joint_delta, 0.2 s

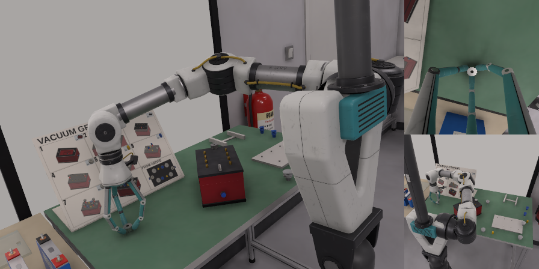R joints 104 -14 -110 59 -70 76 78, 501 260 15, 0 1 -100, -99 15 0, 20, tips 0 -16 199, 15 9 199, -14 9 199. Torso joints 305. Base. Camera -241 547 517, 74 -59 -33, -66 -74 -13

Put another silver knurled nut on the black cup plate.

R510502507502505508500485t500507498i491494497m510493496 B500500500
